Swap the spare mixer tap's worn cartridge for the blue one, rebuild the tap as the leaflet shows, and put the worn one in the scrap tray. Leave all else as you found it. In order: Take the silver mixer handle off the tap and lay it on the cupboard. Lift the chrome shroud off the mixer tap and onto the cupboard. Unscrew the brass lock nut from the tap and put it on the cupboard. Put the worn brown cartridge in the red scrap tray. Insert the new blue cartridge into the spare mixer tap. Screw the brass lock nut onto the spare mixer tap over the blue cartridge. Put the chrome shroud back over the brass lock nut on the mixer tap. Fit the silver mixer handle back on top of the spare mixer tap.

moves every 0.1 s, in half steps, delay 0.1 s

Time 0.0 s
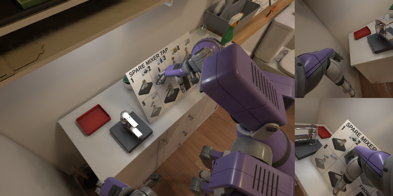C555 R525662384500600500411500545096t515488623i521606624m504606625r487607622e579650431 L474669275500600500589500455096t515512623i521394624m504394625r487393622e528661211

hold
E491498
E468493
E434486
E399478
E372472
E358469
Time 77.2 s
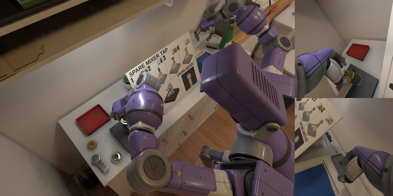C555 R580666475500600500402500521038t515520624i524573626m507574625r490540566e655645428 L473671350500600500597500523038t515479624i523427625m506426626r490460566e498621280

L500514500
hold
hold
hold
Lt500495500i500505500m500507499
L500502500t500489500i500510500m500512499
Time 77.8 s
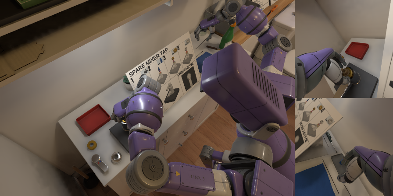C555 R580666475500600500402500521038t515520624i524573626m507574625r490540566e655645428 L473673350500600500597500523036t515479624i523428625m506428626r490460566e497622280

Lt500489500i500511500m500513499
Lt500490500i500511500m500510500
Lt500497500i500504500m500504500
Lt500503500i500504500m500499500
Lt501488496i499505498m500507497r500500499
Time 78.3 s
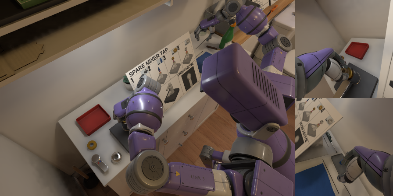C555 R580666475500600500402500521038t515520624i524573626m507574625r490540566e655645428 L473673350500600500597500523015t515469625i524440625m506439626r490460566e497622280

Lt503474490i498511496m499513494r500500497
Lt503473490i498511496m499514494
Lt502478492i498510496r500500497
Lt502480493r500500497
Lt502482494i499509497m500513494
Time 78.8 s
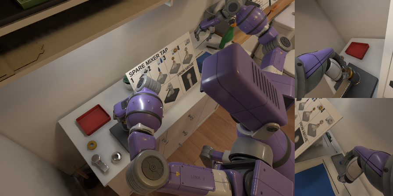C555 R580666475500600500402500521038t515520624i524573626m507574625r490540566e655645428 L473673350500600500597500523011t515466624i523442625m506439626r490460562e497622280

Lt502483494i499508497r500500497
Lt501484495i499507498m500512495r500499497
Lt501485495i499506498
Lt501486495m499511495r500499498
Lr500499498
L501494502t501488496i499505498
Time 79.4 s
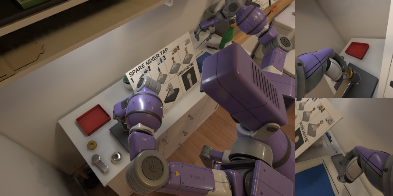C555 R580666475500600500402500521038t515520624i524573626m507574625r490540566e655645428 L473673350500600500597500523011t515467624i524442625m507439626r490458557e497622280

L501484502r500499499
L501466502t501487496
L500448500t501486496e512472497
L488438503500504500500t501485495i498506497m499512494
L469436509500510500500t501483494i498508497m499513494
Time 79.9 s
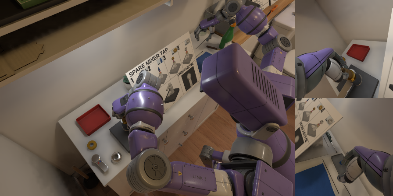C555 R580666475500600500402500521038t515520624i524573626m507574625r490540566e655645428 L471662351500600500598500521011t515467624i524442625m506440626r490457556e499617280

R491504505500496500500 L440456517500516500500t501486496i499506498m499511495
R476510511500488500500 L416482526500524500500t501486495i499506498m499512494
R464518519500480500500 L402506530500528500500t502484495i499507498e493522519
R456524523500476500500 L397516531501530502500t502482494i498508497m500513493e492526525
R456526523500476500500 L400522530502530501500t502480492i498510496e491534527
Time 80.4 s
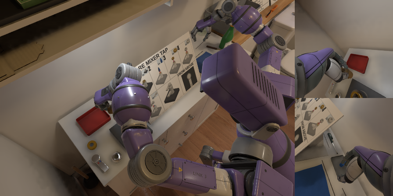C555 R572670479500600500400500507038t515520624i524573626m507574625r490540566e648646432 L449660357500600499600500499009t516466624i524442625m506442624r490457556e499620285

R455526523500474500500 L402534530502534501500t502479492m500511495e489542534
R453524524500474500500 L411550525501530502500e493544533
R453526524502474499500 L425568521501524502500
R455524523502476499500 L447576517501514502500
R455526523502480499500 L465580510t501481493m500510495
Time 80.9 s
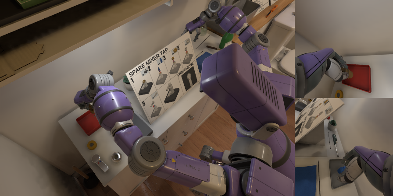C555 R560676484500600500401500484038t515520624i524573626m507574625r490540566e630648438 L430674362501600499598499479009t516466624i524442625m506442625r490457556e497631294

R458524520500484500500 L483576507
R461524517500486500500 L492572502t501485495i498507498m500508496
R469520515500490500500 L496558501t500489497i498505499m499507497
R475516513502492499500 L498550499
R484510509 L500538500t500489497i499506498e498512499
